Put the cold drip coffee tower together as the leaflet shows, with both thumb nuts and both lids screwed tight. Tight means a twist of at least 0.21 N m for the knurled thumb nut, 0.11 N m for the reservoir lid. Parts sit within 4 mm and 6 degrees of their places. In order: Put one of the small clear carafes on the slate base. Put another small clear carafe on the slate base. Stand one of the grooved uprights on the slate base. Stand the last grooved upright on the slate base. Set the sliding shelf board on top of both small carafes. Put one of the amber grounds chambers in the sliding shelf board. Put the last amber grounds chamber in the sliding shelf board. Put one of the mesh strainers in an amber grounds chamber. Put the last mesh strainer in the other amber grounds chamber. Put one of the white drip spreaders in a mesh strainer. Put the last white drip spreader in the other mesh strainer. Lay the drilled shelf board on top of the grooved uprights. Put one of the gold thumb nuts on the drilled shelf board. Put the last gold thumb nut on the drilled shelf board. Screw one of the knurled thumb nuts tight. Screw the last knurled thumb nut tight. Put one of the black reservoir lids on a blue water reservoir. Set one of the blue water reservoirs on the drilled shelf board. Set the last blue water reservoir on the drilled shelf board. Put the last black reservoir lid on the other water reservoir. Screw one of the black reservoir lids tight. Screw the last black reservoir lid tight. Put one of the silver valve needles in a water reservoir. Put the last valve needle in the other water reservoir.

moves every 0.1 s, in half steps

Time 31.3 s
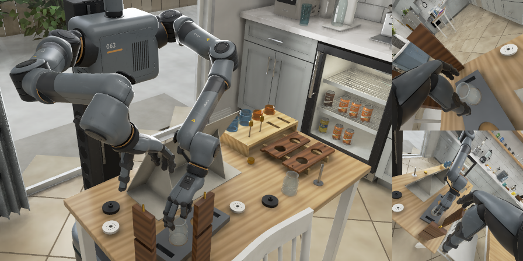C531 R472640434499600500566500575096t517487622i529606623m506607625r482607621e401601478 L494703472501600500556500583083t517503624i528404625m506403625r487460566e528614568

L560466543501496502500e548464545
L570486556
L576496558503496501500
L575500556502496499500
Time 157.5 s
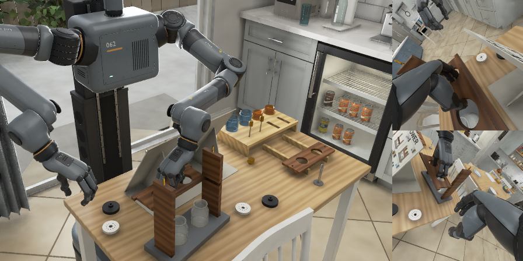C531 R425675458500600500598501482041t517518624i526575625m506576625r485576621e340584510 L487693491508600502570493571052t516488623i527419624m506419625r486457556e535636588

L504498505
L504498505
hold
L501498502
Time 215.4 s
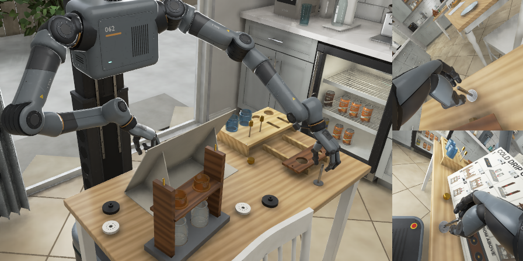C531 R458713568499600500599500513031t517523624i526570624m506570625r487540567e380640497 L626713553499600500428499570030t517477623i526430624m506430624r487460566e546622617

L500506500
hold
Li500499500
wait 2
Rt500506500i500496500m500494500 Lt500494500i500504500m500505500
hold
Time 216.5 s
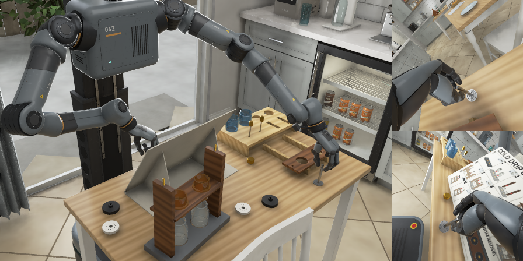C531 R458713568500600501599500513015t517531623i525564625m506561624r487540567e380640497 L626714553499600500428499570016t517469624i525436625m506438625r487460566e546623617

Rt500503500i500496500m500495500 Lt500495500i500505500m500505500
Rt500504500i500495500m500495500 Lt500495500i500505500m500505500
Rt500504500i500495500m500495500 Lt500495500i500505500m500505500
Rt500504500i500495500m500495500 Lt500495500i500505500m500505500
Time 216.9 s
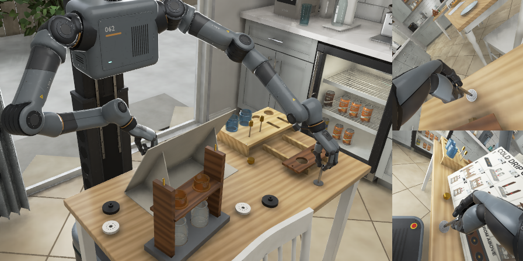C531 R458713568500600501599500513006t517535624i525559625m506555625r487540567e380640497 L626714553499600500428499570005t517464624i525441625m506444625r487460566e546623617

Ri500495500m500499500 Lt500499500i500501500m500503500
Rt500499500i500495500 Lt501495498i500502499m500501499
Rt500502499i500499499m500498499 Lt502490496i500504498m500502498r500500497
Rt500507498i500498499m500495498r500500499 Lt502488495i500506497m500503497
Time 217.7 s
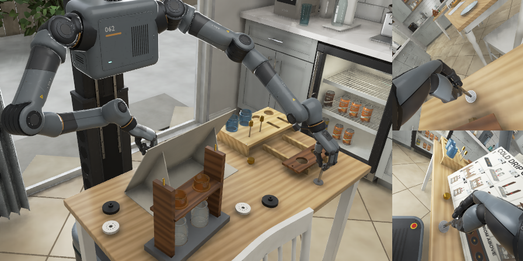C531 R458713568500600501599500513000t517537623i524555625m506553625r487540564e380640497 L626714553499600500428499570000t516460622i525441624m506449622r487459562e546623617

Rr500500497 Lr500500497
Rr500500497
Lt503491497r500499497
Rr500501497
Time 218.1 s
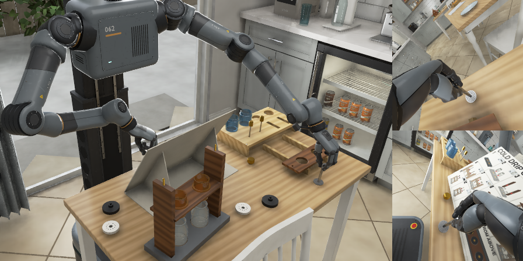C531 R458713568500600501599500513000t517537623i524555624m506553625r487540560e380640497 L626714553499600500428499570000t516460623i525441625m506450622r487459558e546623617

hold
Lm500501500r500499499
Rr500501498
hold
hold
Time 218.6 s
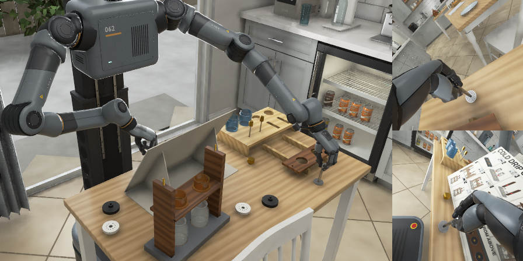C531 R458713568500600501599500513000t517537623i524555624m506553625r487542557e380640497 L626714553499600500428499570000t516460623i525441625m506450622r486458556e546623617

R498494501 L500494500
R498488501e504494492 L500486500
R497480499 L500478500
R496474495 L499470498
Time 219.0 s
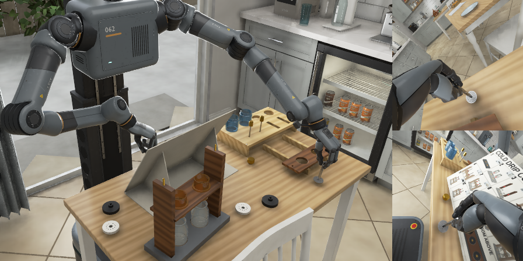C531 R458710568500600501599500513000t517537623i524555624m506553625r487542556e380639496 L626710553499600500428499570000t516460623i525441625m506450622r486458556e547621619

R486472484500506500500 L497460499
R474476473500514500500 L496452499e513464530
R463484462500522500500 L489446493
R458492453497526499500 L481444488t504491498i499509497
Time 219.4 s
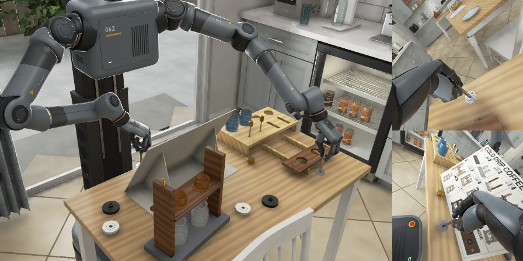C531 R452706561500600501600500501000t517537623i524555624m506553625r487542556e372634495 L624700552500600500428499570000t516460623i525441625m506450622r486458556e549614625

R451496445498530501500e436458504 L468446475
R448498442500530500500t500508498m500495498r500501500 L458450466500502500500
R448498438500530500500t500507498m500496498 L451456458
R451498434500530500500 L447460457500502500500
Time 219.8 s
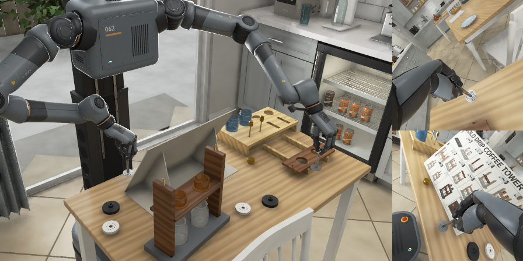C531 R441705548500600500598500479000t517537623i524555624m506553625r486543556e358624496 L615690544500600500429500570000t517460624i525441625m506450622r486458556e550609630

R457494432500528500500e458440502 L444464456
R464492428500526500500 L444466456500502500500
R473490425498522501500 L444466454e504486494
R483488421498520501500 L445464453501502502500
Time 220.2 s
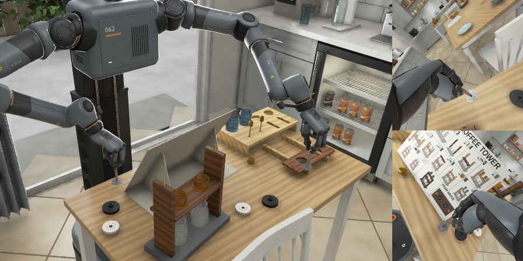C531 R434703533500600500592500461000t517537623i524555624m506553625r486543556e350610496 L603682535500600500430500571000t517460624i525441625m506450622r486458556e550606631

R493486420500516500500 L446466455501502502500
R499484418500512500500 L444468454
R503484418498510501500 L441466453500502500500
R508482419498510501500 L441466453
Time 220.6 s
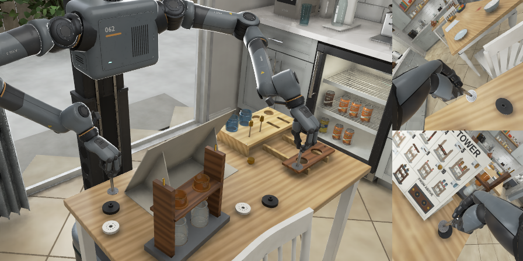C531 R434700515500600500588501453000t517537623i524555624m506552625r486543556e348599496 L591675525500600501431500572000t517460624i525441625m506450622r486458556e551605628

R511480422500508500500 L440470455500502500500
R513476423499506498500 L438472456
R518470426499504498500 L438476456501502502500e501496472
R523468426500504500500 L439476454
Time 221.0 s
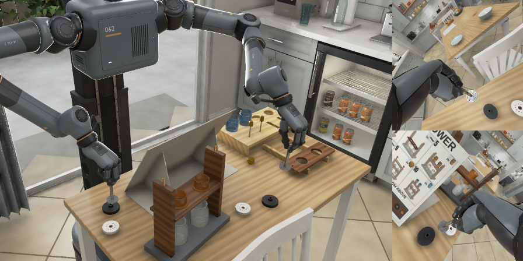C531 R438695498500600501586500449000t517537623i524555624m506552625r486543556e348591496 L578669515500600501432499573000t517460624i525441625m506450622r486458556e551605623

R529470432 L437478454500502500500
R534470439498500501500 L436482457
R535470448498498501500 L436484457
R533470456498496501500 L433484456e496502457
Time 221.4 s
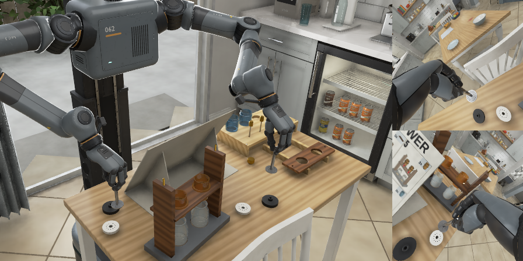C531 R445688486500600500586501449000t517537623i524555624m506552625r486543556e350588495 L564665505500600501432499573000t517460624i525441625m506450622r486458556e551606615

R532472465499496498500e517488488 L433484454
R529472469 L432486452
R524476472500498500500 L435490453
R519482476 L433494456
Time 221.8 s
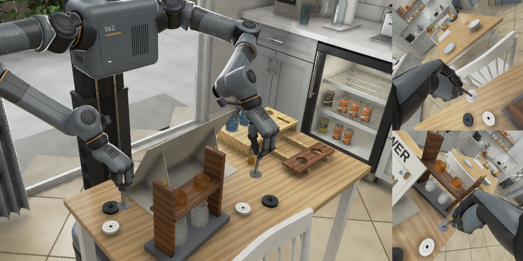C531 R451683479500600501587500451000t517537623i524555624m506552625r486543556e353586492 L550663495500600501432499573000t517460624i525441625m506450622r486458556e548607604

R516484479498498501500 L433490456i499510497
R514486485 L432490458
R511490490500498500500 L432490458
R508494493 L434490462e478500450
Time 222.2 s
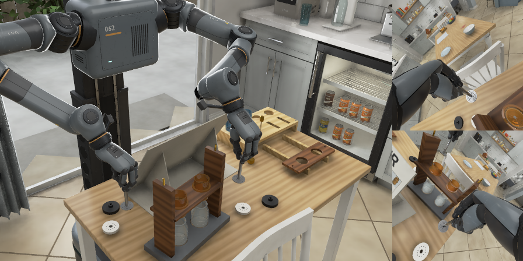C531 R454681476500600500588500452000t517537623i524555624m506552625r486543556e355586491 L535661486500600501432499573000t517460624i525441625m506450622r486458556e544609593

L432494469
R500498500 L432498482
L435498497
R500498500 L440498510
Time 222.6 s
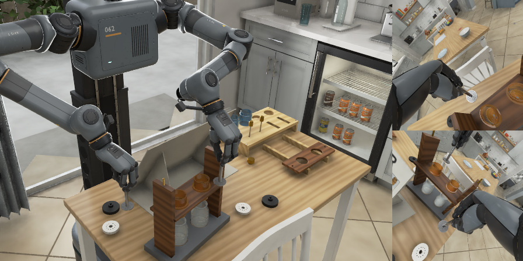C531 R454680476500600500588500453000t517537623i524555624m506552625r486543556e355586491 L521660483500600501432499573000t517460624i525441625m506450622r486458556e540610586

L452500521
L462500526e504500505
L471502527
L474500524
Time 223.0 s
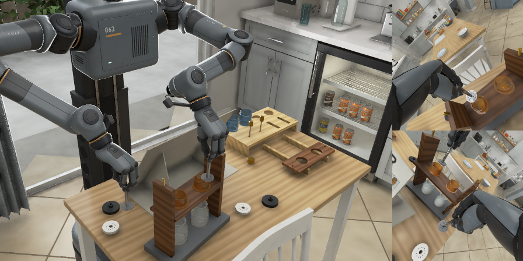C531 R454680476500600500588500453000t517537623i524555624m506552625r486543556e355586491 L513661488500600500432500573000t517460624i525441625m506450622r486458556e540610586

L479500520
L482500515
L487502511
L492502507
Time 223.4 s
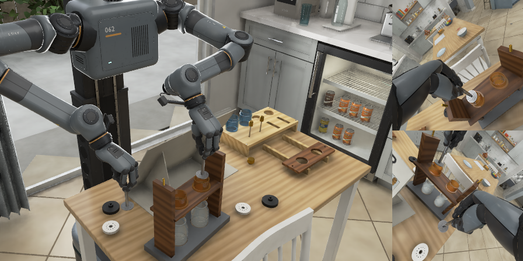C531 R454680476500600500588500453000t517537623i524555624m506552625r486543556e355586491 L509661491500600500432500573000t517460624i525441625m506450622r486458556e540612587

L497500503
L498498501
hold
hold
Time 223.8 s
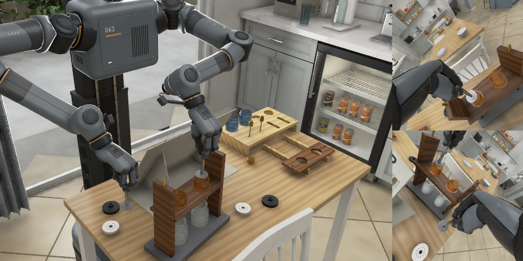C531 R454680476500600500588500453000t517537623i524555624m506552625r486543556e355586491 L509661491500600501432499573000t517460624i525441625m506450622r486458556e540612587

hold
L498502501t502491497i499510496m500501500
L499504503496500499500
L499506504493500498500
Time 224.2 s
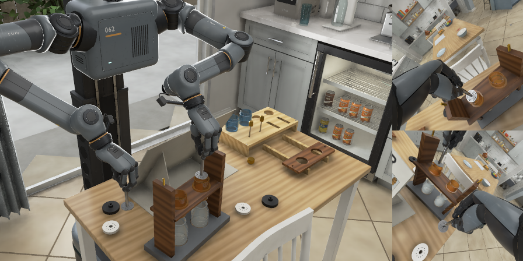C531 R454680476500600500588500453000t517537623i524555624m506552625r486543556e355586491 L509661491500600499432501573000t516461624i524442625m506451623r486458556e540612588

L499508504493500498500
L498510505493500498500
L499512504
L499512503
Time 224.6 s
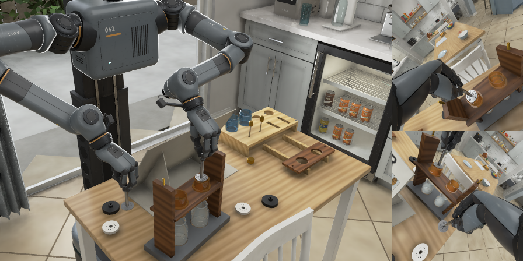C531 R454680476500600500588500453000t517537623i524555624m506552625r486543556e355586491 L509664492501600495432505573000t516461624i524442625m506451623r486458556e541614590

L500512500
L500510500
L500510500
L500510500
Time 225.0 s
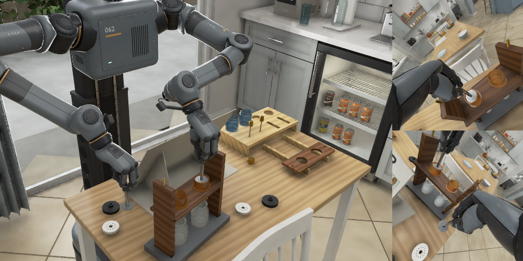C531 R454680476500600500588500453000t517537623i524555624m506552625r486543556e355586491 L509666492501600495432504573000t516461624i524442625m506451623r486458556e541615590

L500512500
L500512500e499498498
Rt499507498i500497499 L500512500
L500510500
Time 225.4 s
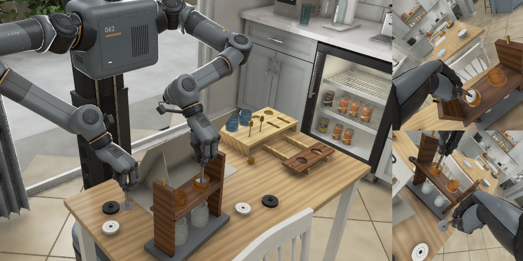C531 R454680476500600500588500453000t517537623i524555624m506552625r486543556e355586491 L509669492501600495432504573000t516461624i524442625m506451623r486458556e540615590

L498512501
L500510500
L500510500
L500510500
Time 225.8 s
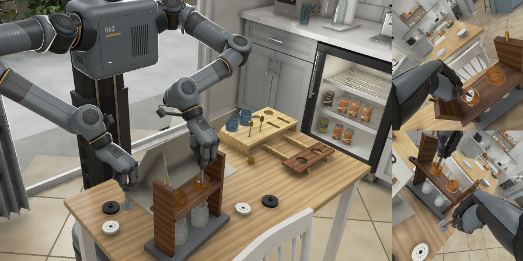C531 R454680476500600500588500453000t517537623i524555624m506553625r486543556e355586491 L509671492501600495432504573000t516461624i524442625m506451623r486458556e540616590

L500512500
L501510502
L501510502
L500510500
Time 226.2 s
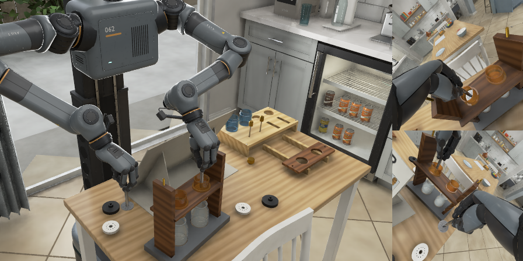C531 R454680476500600500588500453000t517537623i524555624m506553625r486543556e355586491 L509673492501600495432504573000t516461624i524442625m506451623r486458556e540618590

L500510500
L500510500
L500512500
L500512500
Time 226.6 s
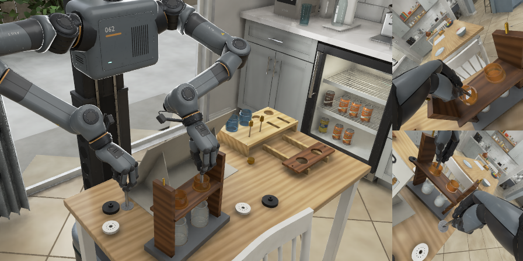C531 R454680476500600500588500453000t517537623i524555624m506553625r486543556e355586491 L509676492501600495432504573000t516461624i524442625m506451623r486458556e539619590

L501510502
L499510503
L500510500
L500512500
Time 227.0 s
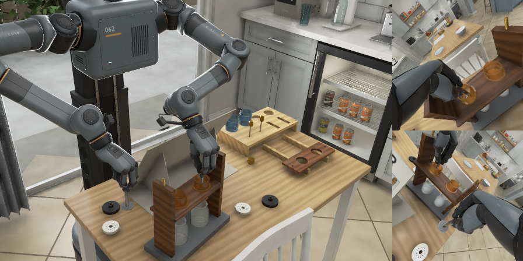C531 R454680476500600500588500453000t517537623i524555624m506553625r486543556e355586491 L509678492501600495432504573000t516461624i524442625m506451623r486458556e539620590

L500512500
L498510501
L500510500
L500510500t504491497m500501499
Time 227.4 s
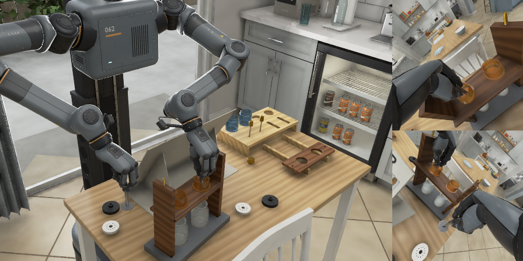C531 R454680476500600500588500453000t517537623i524555624m506553625r486543556e355586491 L509681492501600495432504573000t516461624i524442625m506451623r486458556e538621590

L501508502
L501506502
L500500500
Rt501508498
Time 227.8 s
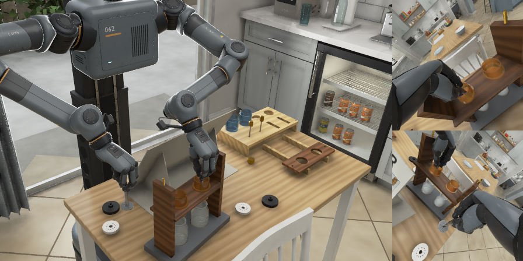C531 R454680476500600500588500453000t517537623i524555624m506553625r486543556e355586491 L509681492501600495432505573000t517461624i524442625m506451622r486458556e538622590

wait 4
Lt502492498i499508497
Lt501497499i500503499
Lt500501500i500499500m500499500
L501500502t500501500i500499500
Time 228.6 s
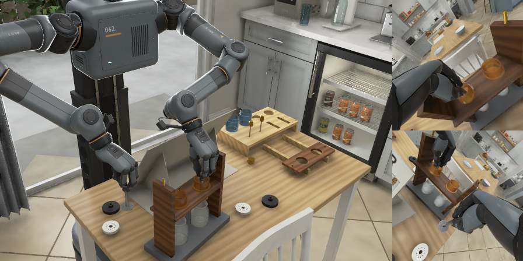C531 R454680476500600500588500453000t517538623i524556624m506553625r486543556e355586491 L509681492501600495432504573000t517462624i525441625m506451622r486458556e538622590

Lt500502500i500498500m500497500
Lt500502500i500498500m500497500
Lt500505500i500495500m500492501r500500501
Lt500510500i501491500m500486502r500501505
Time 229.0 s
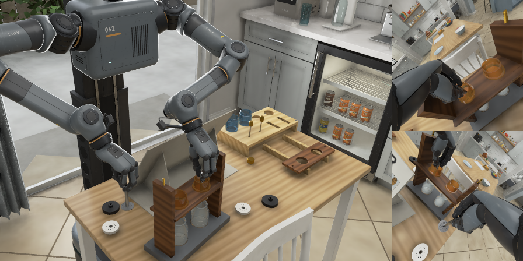C531 R454680476500600500588500453000t517538623i524556624m506553625r486543556e355586491 L509681492501600495432504573005t516464624i525438625m506447622r486458557e538622590

Lt500515500i501487500m500482502r500502506
Lt500519500i502484500m500481502r500502507
Lt500523500i502483500m500480501r500501505
Lt501528498i502483499m500480500r500500504
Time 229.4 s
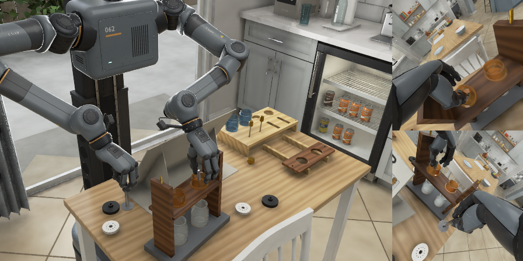C531 R454680476500600500588500453000t517538623i524556624m506553625r486543556e355586491 L509681492501600495432505573044t517482624i527420625m506424625r487460564e538622590

Lt501528497i501486500m500484500
Lt500522497i501493500
Lt500514497
Lt499500501
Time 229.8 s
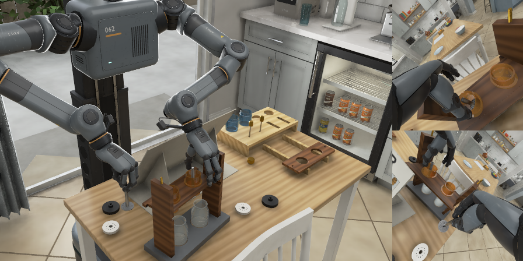C531 R454680476500600500588500453000t517538623i524556624m506553625r486543556e355586491 L509681492501600495432504573086t517511621i528407625m506408625r487460566e538622590

L500498500t500490502
L500492500t500488503
L500484500
L501476502
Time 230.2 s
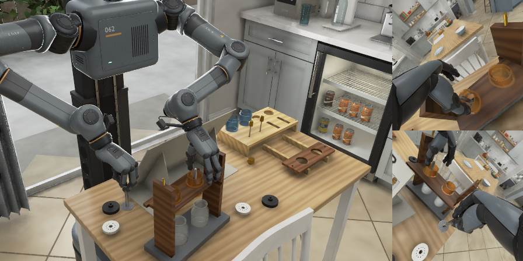C531 R454680476500600500588500453000t517538623i524556624m506553625r486543556e355586491 L509680492501600495432505573076t517501624i528407625m506408625r487460566e538621590

L503468501
L511460494500504500500
L523458488502510499500
L539474478503518501500
